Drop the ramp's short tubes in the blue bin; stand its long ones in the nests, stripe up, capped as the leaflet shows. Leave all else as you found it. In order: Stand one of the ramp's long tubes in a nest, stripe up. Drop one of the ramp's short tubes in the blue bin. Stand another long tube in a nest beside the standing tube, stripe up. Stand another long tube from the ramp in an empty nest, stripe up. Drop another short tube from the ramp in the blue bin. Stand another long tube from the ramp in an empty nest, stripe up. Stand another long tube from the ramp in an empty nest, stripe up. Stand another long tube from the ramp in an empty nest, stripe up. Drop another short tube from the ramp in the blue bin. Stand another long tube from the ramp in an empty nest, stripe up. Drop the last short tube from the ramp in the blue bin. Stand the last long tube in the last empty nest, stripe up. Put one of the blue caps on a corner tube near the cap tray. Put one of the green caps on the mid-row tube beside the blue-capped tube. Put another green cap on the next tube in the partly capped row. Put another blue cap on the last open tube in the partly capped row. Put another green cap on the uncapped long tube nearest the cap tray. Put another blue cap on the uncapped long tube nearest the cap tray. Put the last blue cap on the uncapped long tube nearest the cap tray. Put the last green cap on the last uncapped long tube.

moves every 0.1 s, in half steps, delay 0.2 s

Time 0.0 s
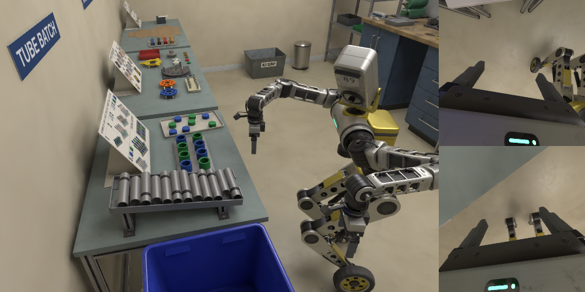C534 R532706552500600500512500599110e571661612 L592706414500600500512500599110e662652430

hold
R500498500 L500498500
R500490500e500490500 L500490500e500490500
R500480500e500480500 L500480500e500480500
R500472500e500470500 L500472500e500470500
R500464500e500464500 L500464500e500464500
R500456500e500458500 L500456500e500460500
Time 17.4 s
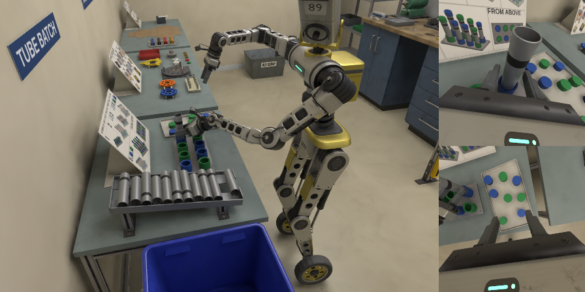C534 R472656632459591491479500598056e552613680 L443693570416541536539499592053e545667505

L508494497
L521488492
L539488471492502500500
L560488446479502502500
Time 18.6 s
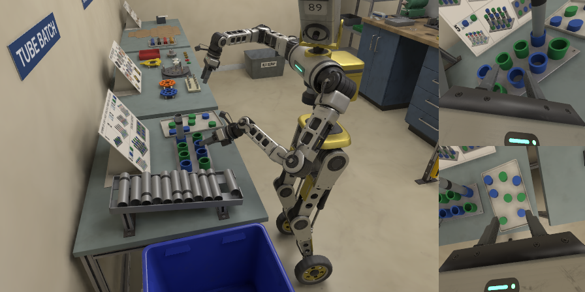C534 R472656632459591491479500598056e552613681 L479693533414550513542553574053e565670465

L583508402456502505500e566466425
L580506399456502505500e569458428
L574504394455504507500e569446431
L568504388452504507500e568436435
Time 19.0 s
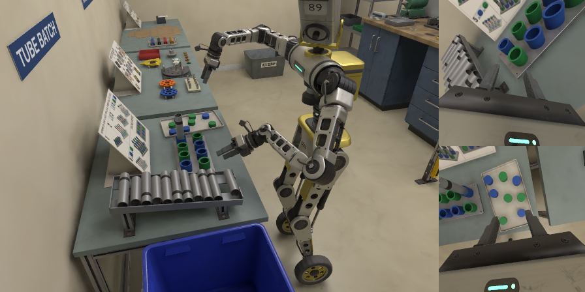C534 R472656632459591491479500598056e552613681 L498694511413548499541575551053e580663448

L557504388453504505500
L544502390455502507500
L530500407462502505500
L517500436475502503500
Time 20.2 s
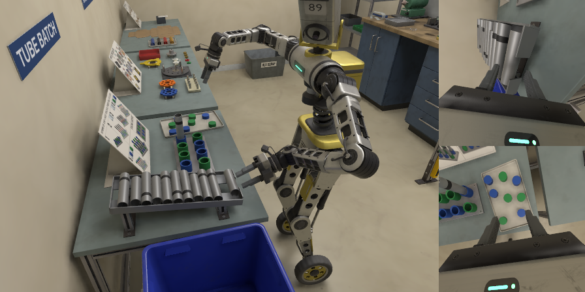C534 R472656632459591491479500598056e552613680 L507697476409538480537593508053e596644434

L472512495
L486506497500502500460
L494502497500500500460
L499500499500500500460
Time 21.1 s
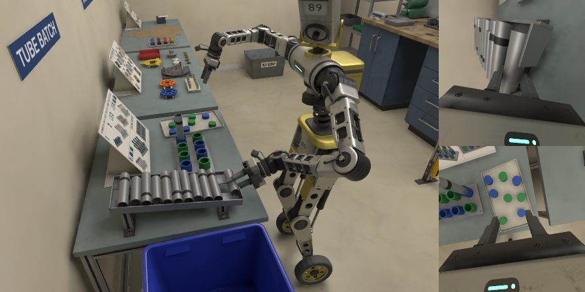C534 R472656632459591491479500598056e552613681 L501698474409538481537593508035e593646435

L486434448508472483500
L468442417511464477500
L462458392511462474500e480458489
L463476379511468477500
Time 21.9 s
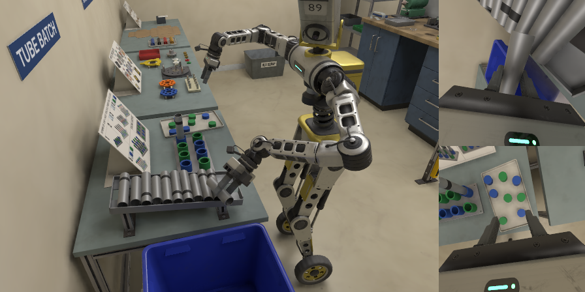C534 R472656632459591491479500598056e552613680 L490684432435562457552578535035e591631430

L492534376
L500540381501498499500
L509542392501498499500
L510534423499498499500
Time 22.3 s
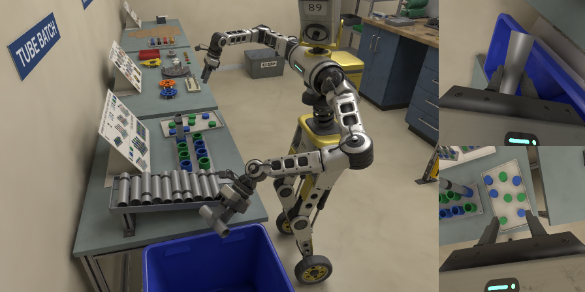C534 R472656632459591491479500598056e552613681 L489690408437564456552577538035e591631430

R500500500 L510524455
L507514481
hold
hold
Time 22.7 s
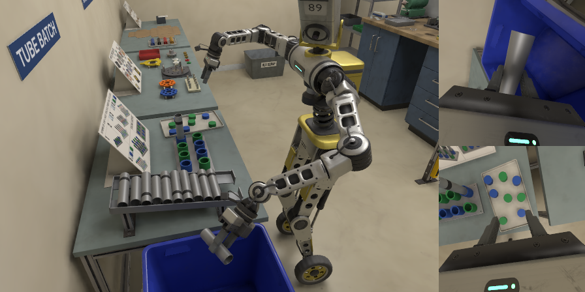C534 R472656632459591491479500598056e552613680 L490695396438564455552577538035e590633431

hold
L500500500
hold
L500500500500500500518
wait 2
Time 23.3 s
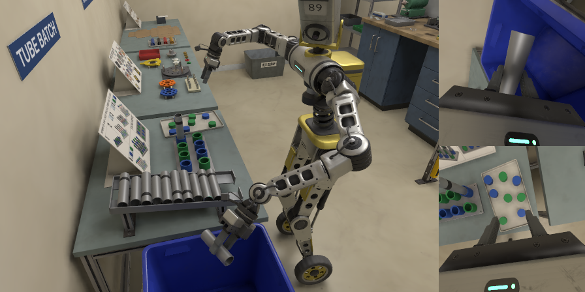C534 R472656632459591491479500598056e552613680 L491696396438564455552577538051e590633431

hold
L500498508499502499500
L502496521493502496500
L505490547488504492500
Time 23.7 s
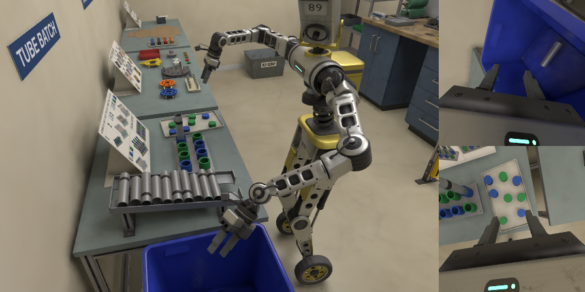C534 R472656632459591491479500598056e552613680 L490696397438564455553577537053e591632431

L506484578481508488500
L506478597478508485500
L510476609478506485500
L510474614483506489500e479508505
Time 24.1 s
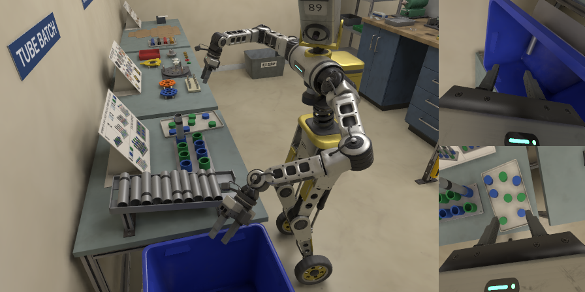C534 R472656632459591491479500598056e552613680 L492691416442563449562575523053e591632431

L511474616488504492500
L511476616493502496500
L510482620
L507488620499500499500
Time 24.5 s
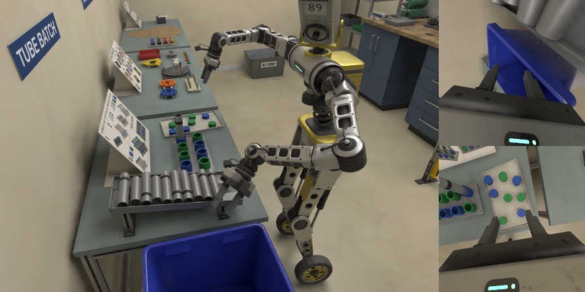C534 R472656632459591491479500598056e552613680 L494686438443562445566574515053e586636432

L504494620
L501502617
L498510609e435546551
L498512586
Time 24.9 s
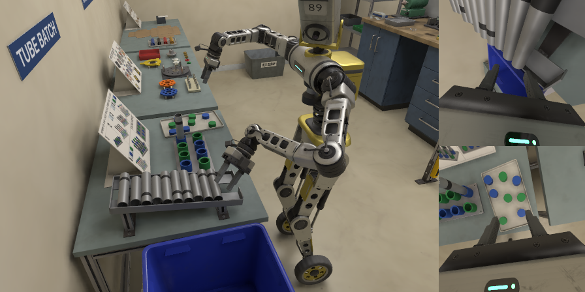C534 R472656632459591491479500598056e552613680 L496685465444562445566573515053e573647440

L497510558
L496508533
L499504513
hold
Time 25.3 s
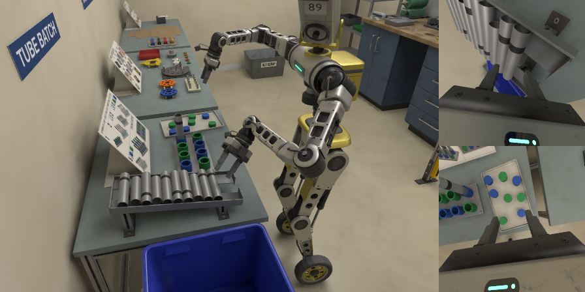C534 R472656632459591491479500598056e552613680 L495687479444562445566574515053e564653448

hold
hold
L485516483499502499500
L471532470
L468536467
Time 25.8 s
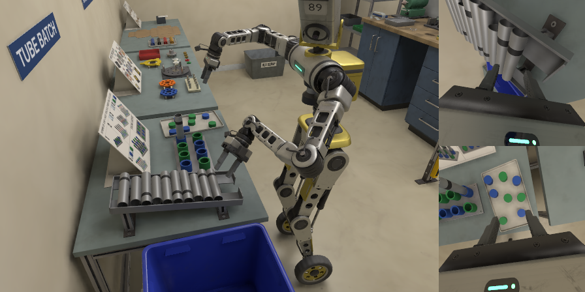C534 R472656632459591491479500598056e552613680 L494688478444562445567573514053e565653448

L473530474
L483520483
L491510492501500499460
L497504497501500499460
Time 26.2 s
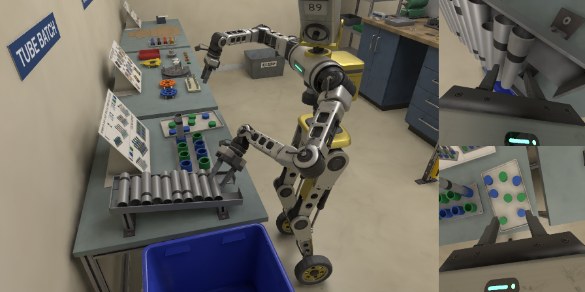C534 R472656632459591491479500598056e552613680 L488695472444562445567573514053e565653448

L500504497500500500460
L500504497500500500490
L501500499500500500490
L504488498500500497490
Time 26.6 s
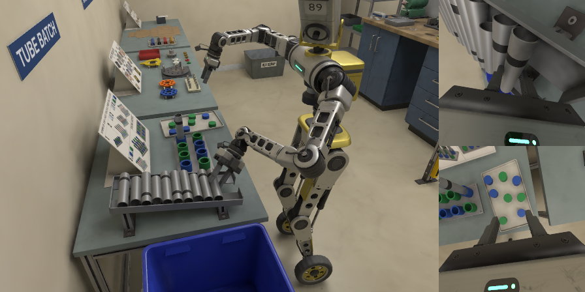C534 R472656632459591491479500598056e552613680 L487695472443562445567573514035e566653448

L506470503501500499500
L502446524511496505500
L493432545523492514500
L476430574537490519500
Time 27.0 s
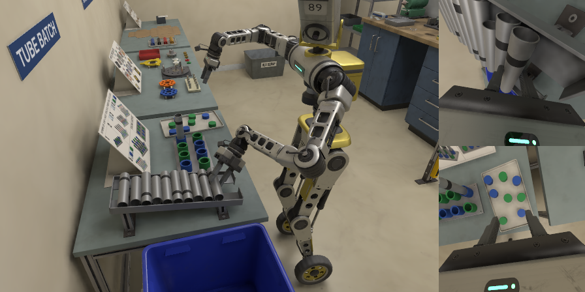C534 R472656632459591491479500598056e552613680 L488691472444563446567573515035e565651447

L463436594549488524500e454510539
L453446604553486526500e452516551
L449460609556486526500e456524560
L444474610557484527500e463530567
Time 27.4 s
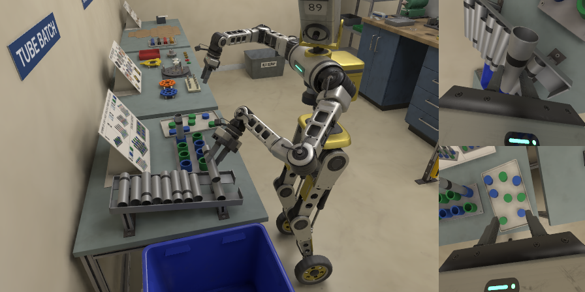C534 R472656632459591491479500598056e552613680 L481675493436568464550572548035e556654455

L442488610556484528500e470534571
L437502612554486527500
L437512612554486527500
L437518612556486528500
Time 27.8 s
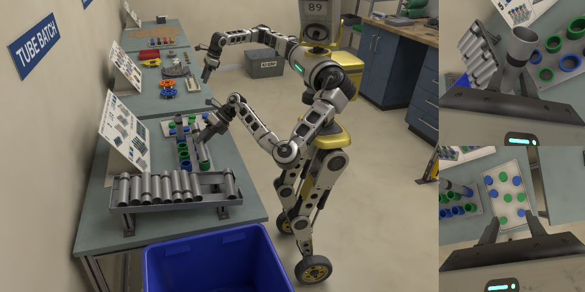C534 R472656632459591491479500598056e552613680 L469671514427566483532555577035e549661471

L439522610556486528500
L446524603552486527500
L453522593546488524500e506522575
L468518569534492519500e503512555
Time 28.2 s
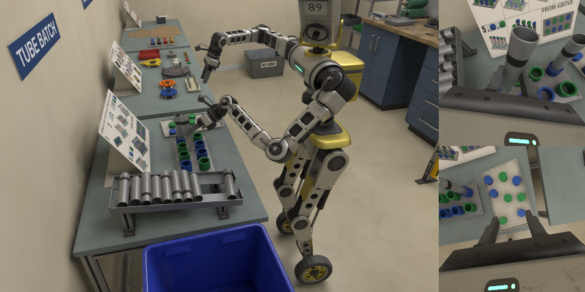C534 R472656632459591491479500598056e552613680 L455676539416554499513522597035e548669491

L481512543521496512500
L491506519510498507500
hold
hold
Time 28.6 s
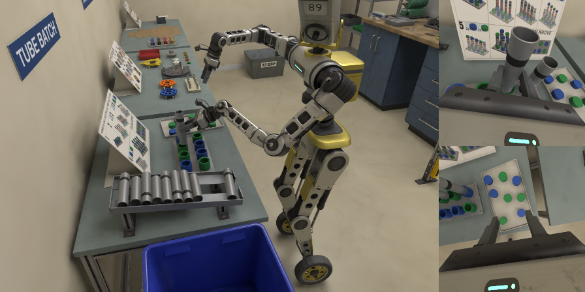C534 R472656632459591491479500598056e552613680 L449679552410543505506500600035e549670500

hold
L499506499
L496510499
L497516500
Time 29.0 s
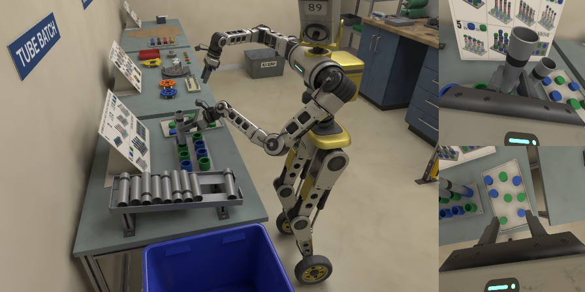C534 R472656632459591491479500598056e552613680 L449679552410542505506500600035e549671500

L500522500
L501528499
L500532500
L501536499
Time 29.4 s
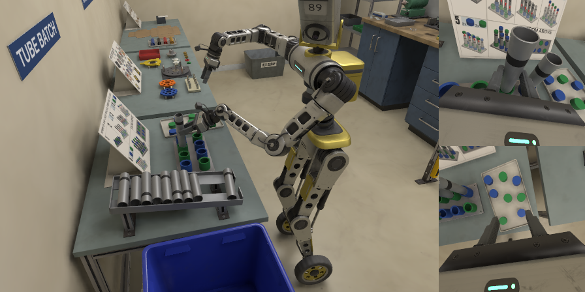C534 R472656632459591491479500598056e552613680 L448685552409542505506500600035e550672500

L503534500
L501528499
L501520499
hold
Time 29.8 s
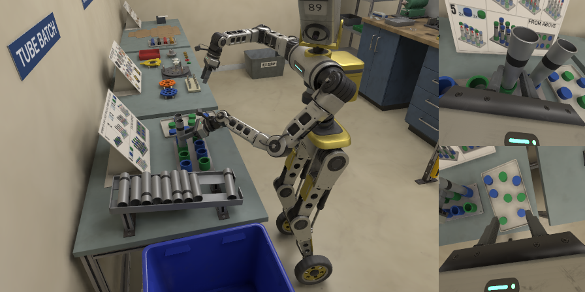C534 R472656632459591491479500598056e552613680 L448691552409542505506500600035e552673501

hold
L500500500500500500500
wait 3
L500500500500500500518
hold
hold
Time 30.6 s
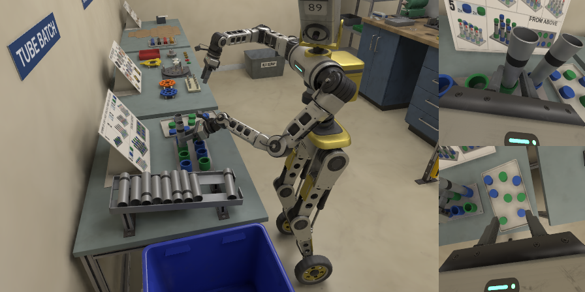C534 R472656632459591491479500598056e552613680 L448692552409542505506500600049e552673501

hold
hold
L513496498
L528490497499500499500
L549482478487502496500
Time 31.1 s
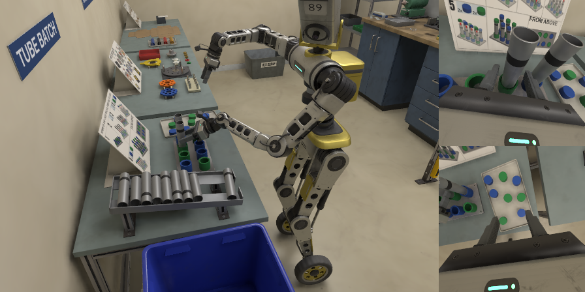C534 R472656632459591491479500598056e552613680 L449692552409542505506500600053e553674501

L567476453473504494500
L573478426457506490500
L573482406445508486500e515488412
L573486398439510483500e512478406
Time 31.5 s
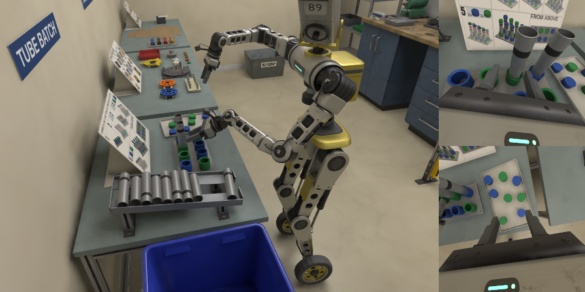C534 R472656632459591491479500598056e552613680 L461688545411546501508514599053e558676489

L571486394439510483500
L573486395439510483500
L574486396437510482500
L578490398437508482500
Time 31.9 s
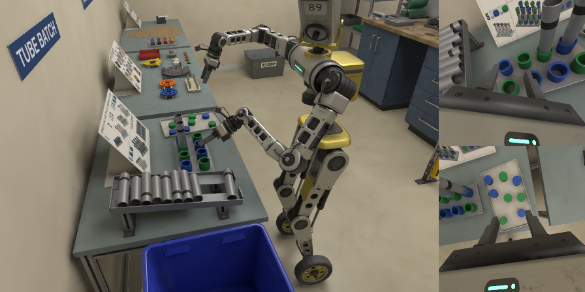C534 R472656632459591491479500598056e552613680 L477685522417553485520554582053e562671470

L580494399437508484500e534460424
L584500403437510484500
L586508408439510483500
L577524413442508483500
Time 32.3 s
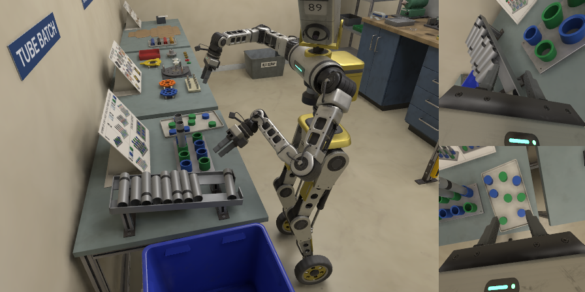C534 R472656632459591491479500598056e552613680 L497683498422551464536584542053e571663453

L562538421446506484500
L537540444462504491500
L509536470480502495500
L497524489
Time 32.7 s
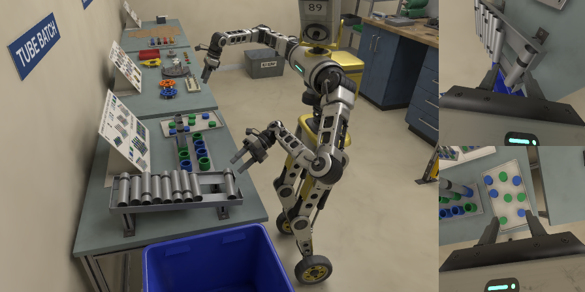C534 R472656632459591491479500598056e552613680 L511690482424543450546589506053e581657444

L497508497499500499500
hold
hold
L480510486
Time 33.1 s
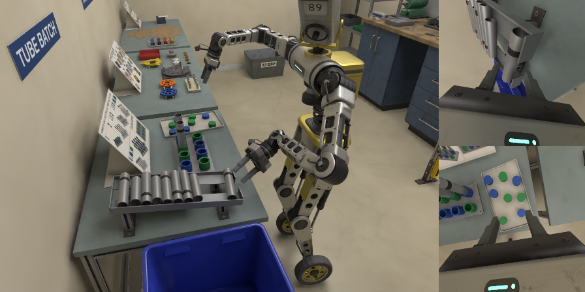C534 R472656632459591491479500598056e552613680 L510693480425542449547588503053e581657444

L463520473499502501500
L460522470
L463522475
L474514484
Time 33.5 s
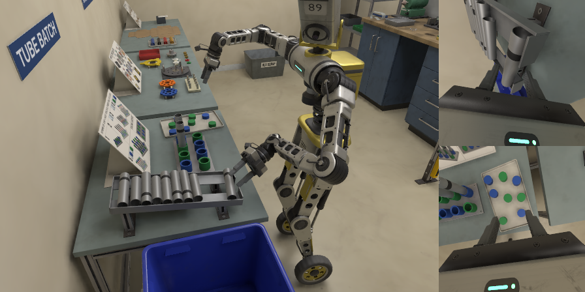C534 R472656632459591491479500598056e552613680 L504696476424541450547588502053e581656443

L488506492501500501460e494492497
L497502497501500501460
L500502500501500499465
L500502500
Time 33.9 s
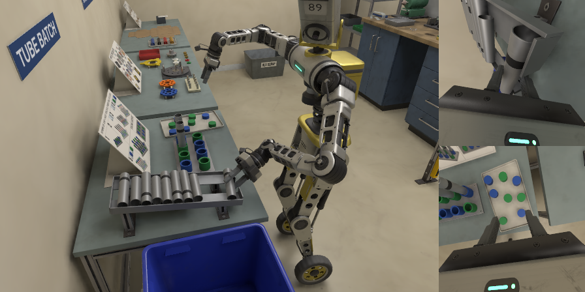C534 R472656632459591491479500598056e552613680 L500698473424541450546589503035e580655443

L500500500
L504486501500500500500
L507470504503500500500
L498450517513498504500
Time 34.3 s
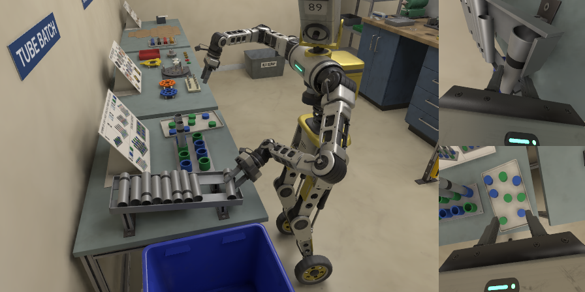C534 R472656632459591491479500598056e552613680 L501696474424542450547588503035e580655443

L482436533526496508500
L459436549541492512500
L439444564554490516500
L431452575560490516500
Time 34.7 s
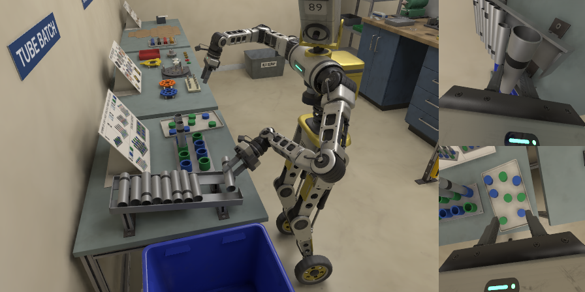C534 R472656632459591491479500598056e552613680 L495683482423548458540587527035e576654443

L430460579560492516500e444520544
L427468585558492517500
L424476591558490517500
L426488595560490516500
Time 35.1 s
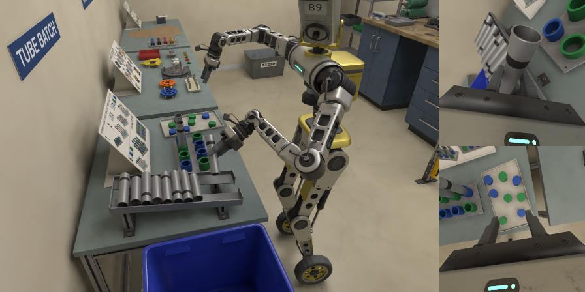C534 R472656632459591491479500598056e552613680 L481676498420554473528573562035e564659453

L427496594561490517500
L428506589560490518500
L431514586558490517500e480528573
L438520579554492516500
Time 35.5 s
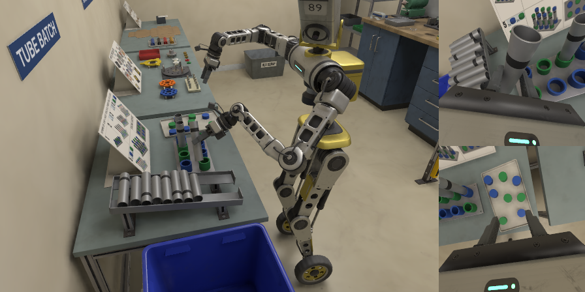C534 R472656632459591491479500598056e552613680 L464674518415552492515539591035e556667471

L445522566550492514500
L460520548537494510500
L477514530521496507500
L490508513510498504500
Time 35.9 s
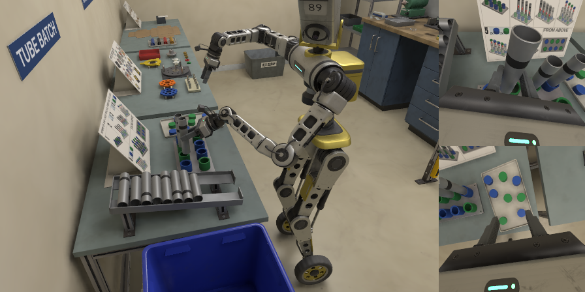C534 R472656632459591491479500598056e552613680 L451679534410543504506503600035e554672485

hold
hold
hold
L500508500
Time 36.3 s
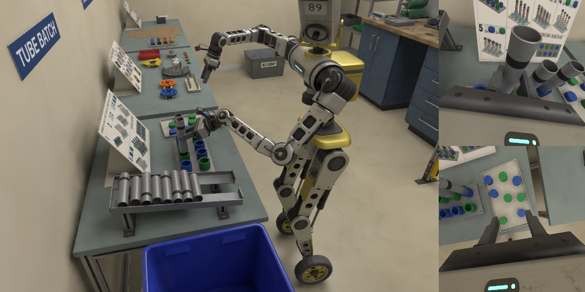C534 R472656632459591491479500598056e552613680 L450680535409542505505500600035e554673487

L499514499
L499518499
L500522500
L501528501
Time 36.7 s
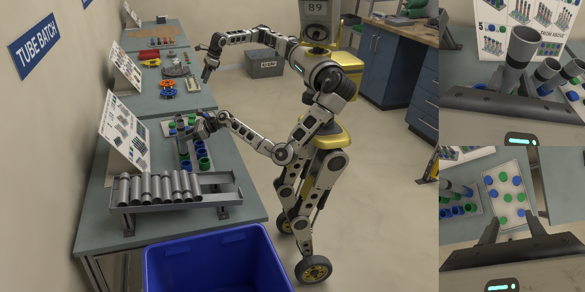C534 R472656632459591491479500598056e552613680 L450682534410542505505500600035e554673487

L500532500
L501534499
L501534499
L500528500
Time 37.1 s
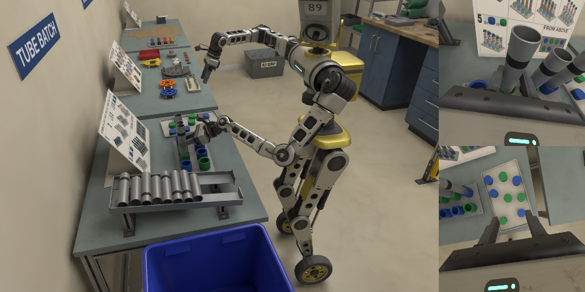C534 R472656632459591491479500598056e552613680 L450689535410542505506500600035e556675488

L500520500500500500500
hold
hold
L500504500500500500500
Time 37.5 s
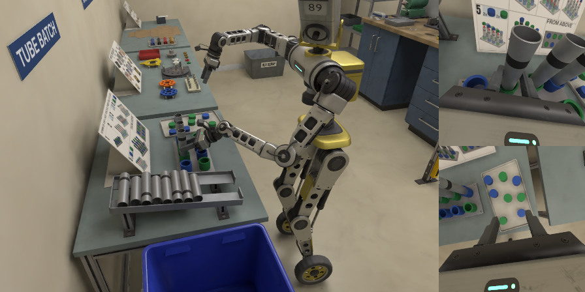C534 R472656632459591491479500598056e552613680 L450693535409542505506500600035e558676489

hold
hold
L500500500
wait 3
L500500500500500500518
hold
hold
L511496500
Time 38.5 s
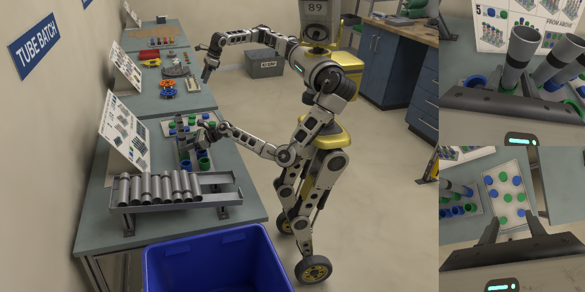C534 R472656632459591491479500598056e552613680 L450693535409542505506500600053e558676489

L527492498
L545486490513492501500
L559484482531480502500
L557488472542472502500
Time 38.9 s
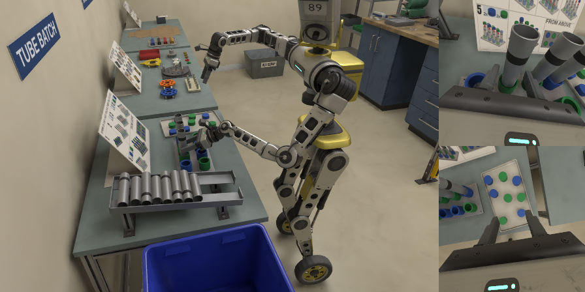C534 R472656632459591491479500598056e552613680 L454692534409542505505499600053e562678487

L546492464551468502500
L536492454554466502500e558524511
L533490443554464502500e555518509
L530484429552464503500e551514505
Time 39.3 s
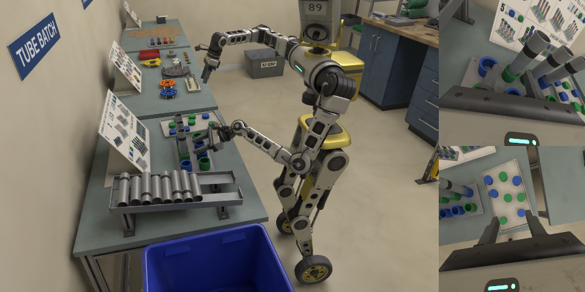C534 R472656632459591491479500598056e552613680 L466690527408540499484465592053e576685489

L525480416552466503500
L520478401552466503500
L519476388552466503500
L517482384554466502500
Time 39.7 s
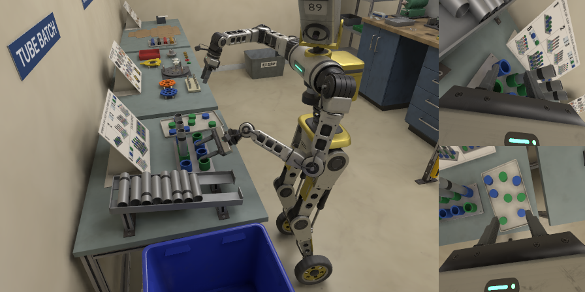C534 R472656632459591491479500598056e552613680 L473685507409540490462428558053e586687489

L517492384554466502500e518500484
L517510389551466502500e519500485
L518522401545468502500
L517526427534476502500
